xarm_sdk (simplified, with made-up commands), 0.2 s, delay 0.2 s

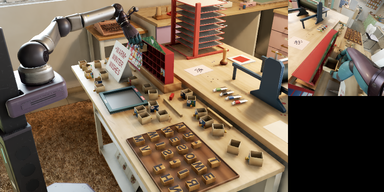R 710 97 217, 31 -11 -94, -29 -96 1, 24, tips 15 20 124, 15 73 125, 6 45 63, -10 43 56, -22 42 51. Base. Camera -339 -1151 788, 57 66 -49, 75 -66 -3
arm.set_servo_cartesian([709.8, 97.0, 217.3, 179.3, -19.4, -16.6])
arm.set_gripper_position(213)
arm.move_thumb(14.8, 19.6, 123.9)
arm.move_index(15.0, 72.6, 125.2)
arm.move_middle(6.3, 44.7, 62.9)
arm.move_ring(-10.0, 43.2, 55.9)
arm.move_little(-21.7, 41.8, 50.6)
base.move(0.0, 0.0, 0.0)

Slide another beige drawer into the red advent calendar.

arm.set_servo_cartesian([712.3, 95.4, 217.0, 179.3, -22.2, -16.6])
arm.set_gripper_position(77)
arm.move_thumb(16.9, 39.5, 120.0)
arm.move_index(17.5, 52.5, 120.2)
arm.move_middle(6.3, 44.8, 62.8)
arm.move_ring(-10.1, 43.4, 55.8)
arm.move_little(-21.3, 41.8, 50.5)
base.move(-0.1, 0.0, 0.0)
